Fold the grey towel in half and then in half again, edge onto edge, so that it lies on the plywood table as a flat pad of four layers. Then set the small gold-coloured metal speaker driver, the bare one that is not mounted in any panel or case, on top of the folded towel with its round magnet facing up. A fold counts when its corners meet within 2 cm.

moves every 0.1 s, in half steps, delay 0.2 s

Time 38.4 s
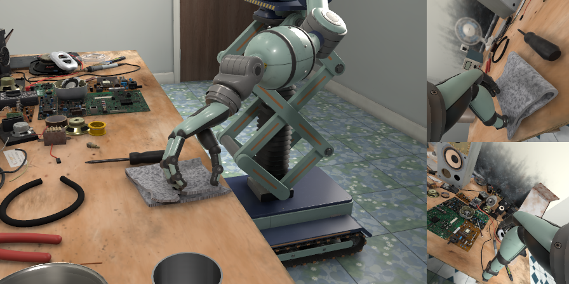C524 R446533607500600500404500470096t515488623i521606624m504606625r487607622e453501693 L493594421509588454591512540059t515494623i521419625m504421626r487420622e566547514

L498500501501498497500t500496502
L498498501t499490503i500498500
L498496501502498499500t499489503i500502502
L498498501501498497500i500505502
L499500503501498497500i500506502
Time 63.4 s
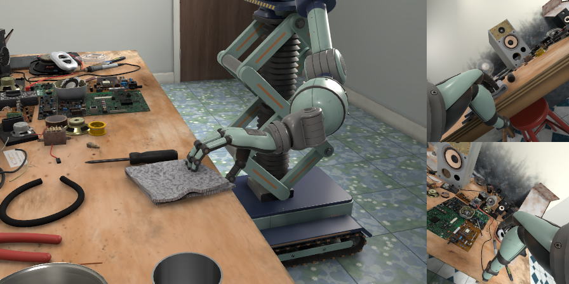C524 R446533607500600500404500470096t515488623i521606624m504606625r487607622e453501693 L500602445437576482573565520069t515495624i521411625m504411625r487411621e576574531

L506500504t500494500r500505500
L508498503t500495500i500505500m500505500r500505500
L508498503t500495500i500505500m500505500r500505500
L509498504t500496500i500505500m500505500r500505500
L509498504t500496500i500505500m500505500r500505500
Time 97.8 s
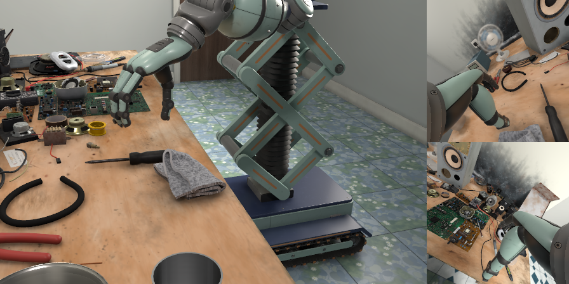C524 R445533607500600500404500470096t515488623i521606624m504606625r487607622e453501693 L472567429490599489578514560069t515493624i521409625m504409625r488408621e546533513

Lt500497500i500505500m500505500r500505500
Lt500498500i500505500m500505500r500505500
Lt501500500i500501500m500501500
Lt501494500i500504500m500503500
Lt500499500i500502500
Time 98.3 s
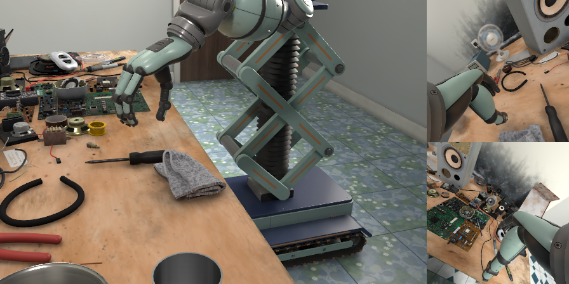C524 R445533607500600500404500470096t515488623i521606624m504606625r487607622e453501693 L472567429490599489578514560049t515485624i521420625m504421625r488420621e546533513

Lt500495500i500504500m500502500
Lt499502500i500501500m499500500
Lm500499500
hold
Lt500501500
hold
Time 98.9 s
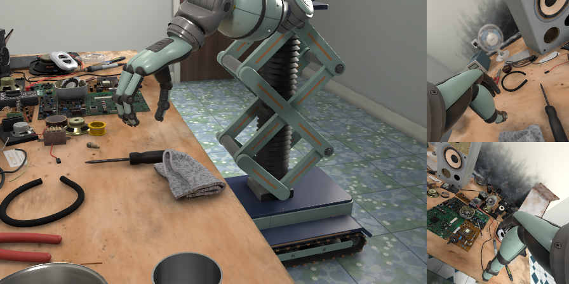C524 R445533607500600500404500470096t515488623i521606624m504606625r487607622e453501693 L472567429490599489578514560046t515483624i521423626m504422625r488422621e546533513

L510500506t500502500i500498500m500499500r500499500
L520506503498502496500t500506500i500494500m500495500r500495500
L531516500495504491500t500509500i500491500m500492500r500492500
L543526496494504488500t500511500i500490500m500490500r500490500
L553530493492506484500t500511500i500489500m500489500r500489500
L555532494491506482500t500511500i500489500m500489500r500489500
L555532494491506482500t500511500i500489500m500489500r500490500
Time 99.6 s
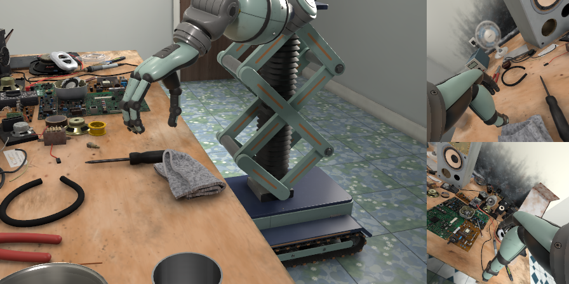C524 R445533607500600500404500470096t515488623i521606624m504606625r487607622e453501693 L476570428495599487580512558060t515490624i521416626m504416625r488415621e549534513

L554532492492506484500t500511500i500491500m500489500r500491500
L548534493493506486500t500509499i500493499m500490500r500493500
L539536498495504489500i500495499r500493500
L526536502496502493500
L513532504
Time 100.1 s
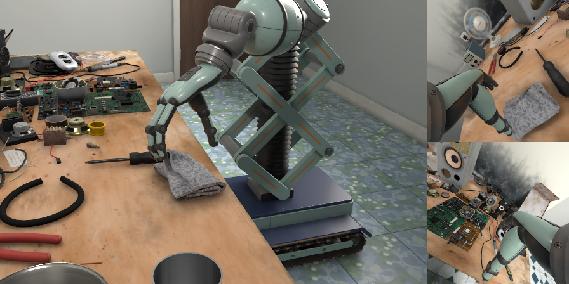C524 R445533607500600500404500470096t515488623i521606624m504606625r487607622e453501693 L489579423509597479585503553095t515508624i521398625m504398626r488399622e555537512

L508530507
L506528508500500500500
L506528508
L505528509
L505526509
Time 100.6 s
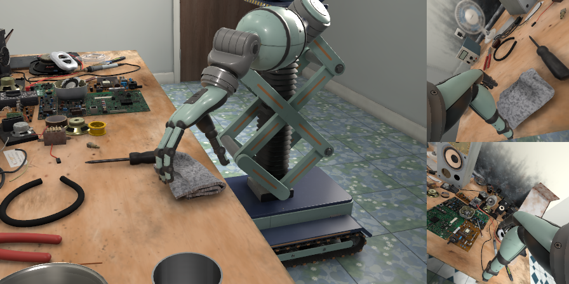C524 R445533607500600500404500470096t515488623i521606624m504606625r487607622e453501693 L493589422514596476586501551096t515512623i521396625m504394626r487393622e556540513

L505520509
L506514508500500500500
hold
hold
hold
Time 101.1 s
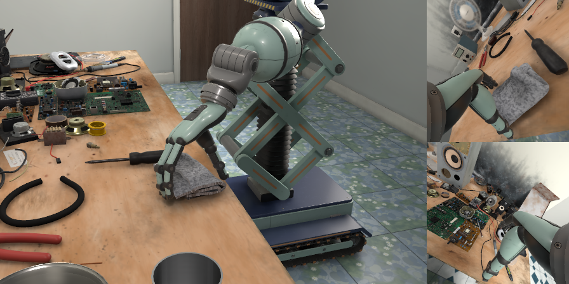C524 R445533607500600500404500470096t515488623i521606624m504606625r487607622e453501693 L493596422514596476586500551096t515512623i521396625m504394626r487393622e553541514

L507500510
L510504511
L513502511
L517498511
L517494511
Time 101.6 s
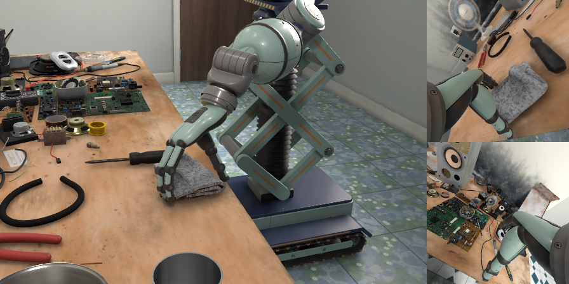C524 R445533607500600500404500470096t515488623i521606624m504606625r487607622e453501693 L494597423514596476586500551096t515512623i521396625m504394626r487393622e553542514

L518490513
L518488513
L516488510
L514488509
L512490510
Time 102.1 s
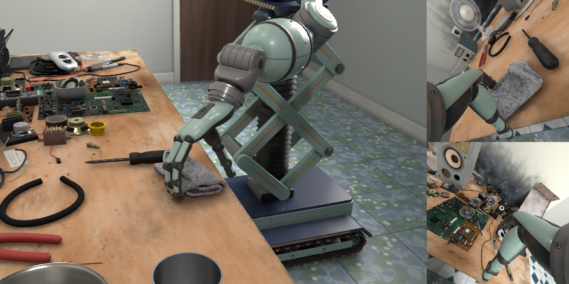C524 R445533607500600500404500470096t515488623i521606624m504606625r487607622e453501693 L497595424514596476586500551096t515512623i521396625m504394626r487393622e561544513

hold
hold
hold
hold
Lt502495501
Lt503490502
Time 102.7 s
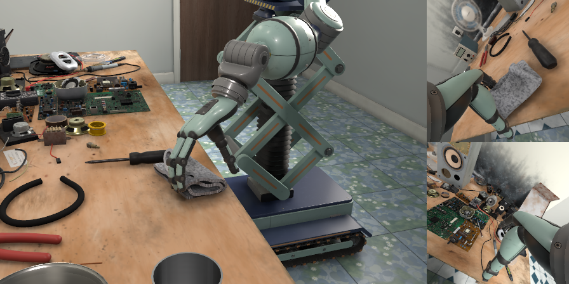C524 R445533607500600500404500470096t515488623i521606624m504606625r487607622e453501693 L498594425514596476586500551096t515512623i521396625m504394626r487393622e564544513

Lt502489502
Lt502488501
Lt502489501
Lt502489500
Lt501490499
hold
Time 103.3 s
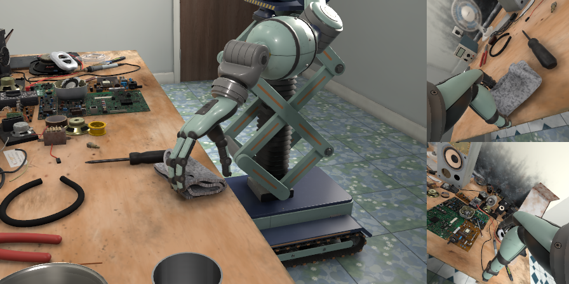C524 R445533607500600500404500470096t515488623i521606624m504606625r487607622e453501693 L498594425514596476586500551086t518496625i521396625m504394626r487393622e564544513

Lt500496499
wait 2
Lt501491501
hold
Lt501490500
hold
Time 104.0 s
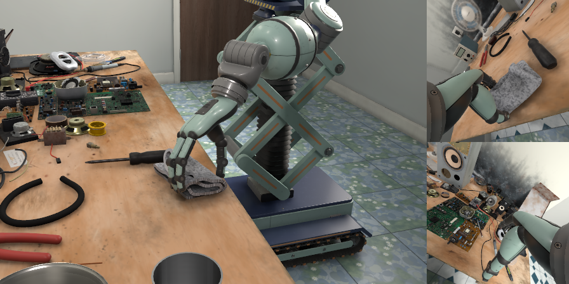C524 R445533607500600500404500470096t515488623i521606624m504606625r487607622e453501693 L498594425514596476586500551075t519485624i521396625m504394626r487393622e564544513

hold
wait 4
Li501497499m500492498r499492497
hold
Li501497499m500492498r499492497
Li501497499m500492498r499493497
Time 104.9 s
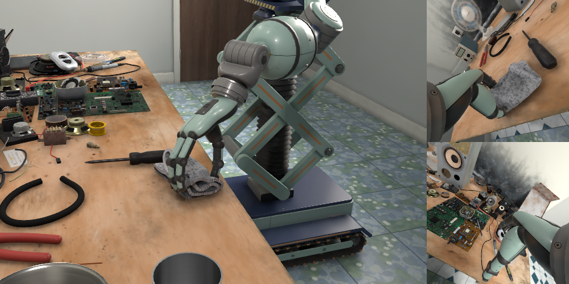C524 R445533607500600500404500470096t515488623i521606624m504606625r487607622e453501693 L498594425514596476586500551064t520474625i521396625m504393625r487393622e564544513

Li501497499m500492497r499493497
Li500497499m500492497r499493496
Li500497499m500493497r499493496
Li500497498r499494496
Li500497499m500496499
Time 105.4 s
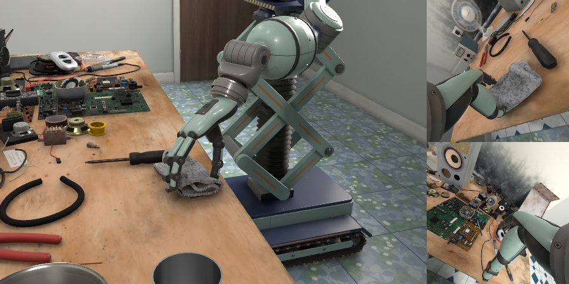C524 R445533607500600500404500470096t515488623i521606624m504606625r487607622e453501693 L498594425514596476586500551074t520473625i523391623m504379622r486379616e564544513

Li500495498r500497499
Li501493497m500498500
Li500497498m500497499
Li500497498
Li500496498m500497499
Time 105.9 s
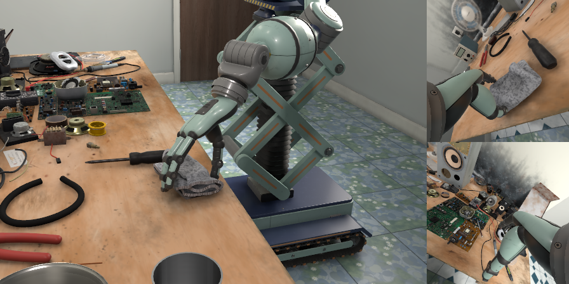C524 R445533607500600500404500470096t515488623i521606624m504606625r487607622e453501693 L498594425514596476586500551081t520473625i523384620m504371619r485371612e564544513

Lt500499500i501493496
hold
hold
Lt500501500i500496498
Lt499505500i499500500m500504502r501505502
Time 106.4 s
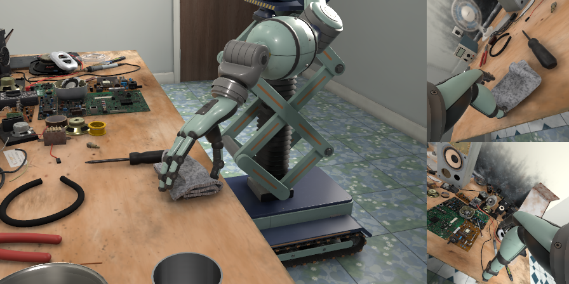C524 R445533607500600500404500470096t515488623i521606624m504606625r487607622e453501693 L498594425514596476586500551086t520473625i524376615m504367618r485371612e564544513

Lt495514500i497528512m500530508r503526510
L508498507t495509500i498531512m500533507r502528509
L513494507499498498500t496506499i499523506m500527503r501524505
L515488508t499502499i500508499m500513500r500514501
L512472510t500501500i500503498m500509500r500511500
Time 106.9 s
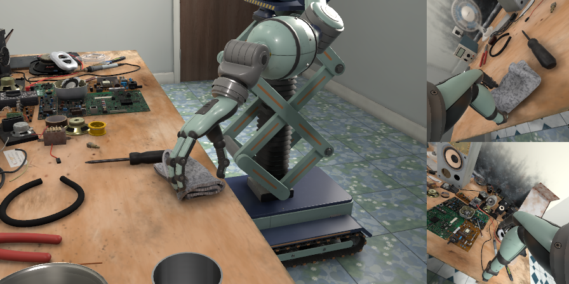C524 R445533607500600500404500470096t515488623i521606624m504606625r487607622e453501693 L498593425514596476586500551068t516484625i521404627m504397625r487397621e564544513

L508452507t500499500i500504499m500509500r500510500
L498444505502500504500t500499500i500507500m500510500r500510500
L485446506504498507500t500502500i500510500m500511500r500510500
L466454508504496512500t500500501i500511500m500510500r500505500
L446464510506494517500t500497500i500502500m501500500r500503500
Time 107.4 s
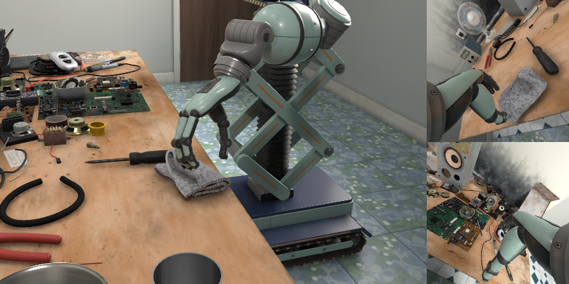C524 R446533607500600500404500470096t515488623i521606624m504606625r487607622e453501693 L498583426513596477586501552055t515484624i521413625m504414625r487415622e567541512

L436470511510492520500t501488499i500504500m500500499r500503500
L432468512510492520500t500500499m500503500
L432468512508492520500t500498500i500505500m500504500
L435468513508492520500t499506500i500501500
L453470513507494514500m500501500
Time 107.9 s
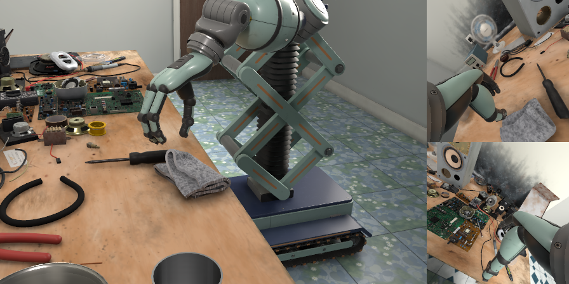C524 R445533607500600500404500470096t515488623i521606624m504606625r487607622e453501693 L481573428499599485581509557043t515480624i521422625m504421625r487422622e555538512

L480474510504498507500
L499482507
hold
hold
hold
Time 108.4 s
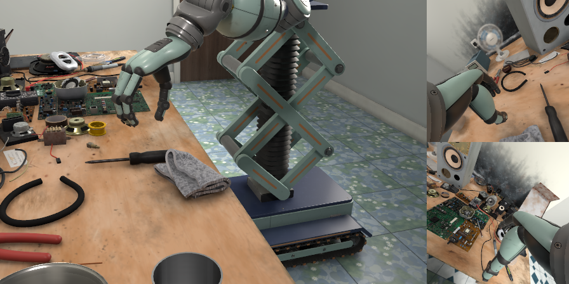C524 R445533607500600500404500470096t515488623i521606624m504606625r487607622e453501693 L471567429491599490579514560046t515484624i521423625m504423625r487422622e545532514

L504500512
L492500524
L479502542
L461504563502500499500
L447506577505502497500e472514515
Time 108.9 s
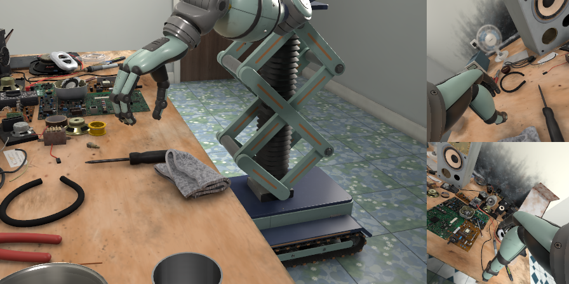C524 R445533607500600500404500470096t515488623i521606624m504606625r487607622e453501693 L469567432491599489579514560046t515484624i521423625m504423625r487422622e546534514

L443508581505502497500
L446506582504502498500
L444506583504502498500
L443506581504502495500
L443506581504502495500
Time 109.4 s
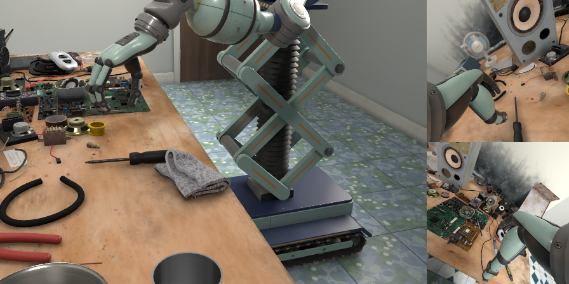C524 R445533607500600500404500470096t515488623i521606624m504606625r487607622e453501693 L454569452493600493580510559046t515484624i521423625m504423625r487422622e545541516

L441504582505504497500
L444504583505504497500
L444506583
L443506581504502498500
L446506579505502497500
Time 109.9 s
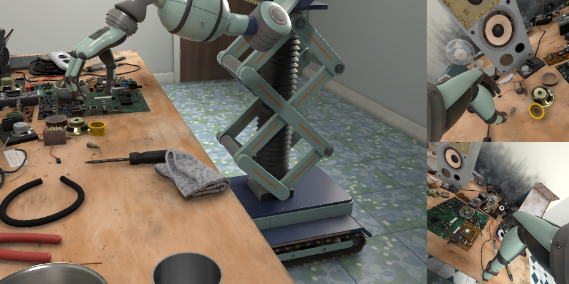C524 R445533607500600500404500470096t515488623i521606624m504606625r487607622e453501693 L440571472497600497582504558046t515484624i521423625m504423625r487422622e536545522

L459506568503502496500
L474506554
L491502530
hold
hold
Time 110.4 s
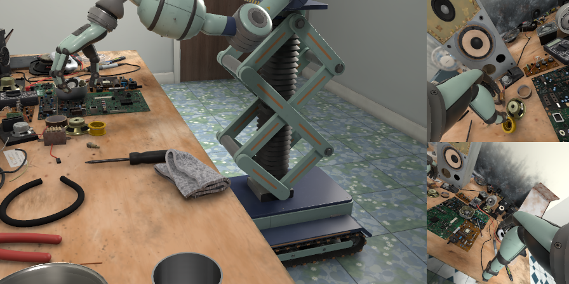C524 R445533607500600500404500470096t515488623i521606624m504606625r487607622e453501693 L427573491500600499583501556046t515484624i521423625m504423625r487422622e526547529

hold
L503498501
hold
L501506502501498502500
L498520501503492501500
L495538498502486499500
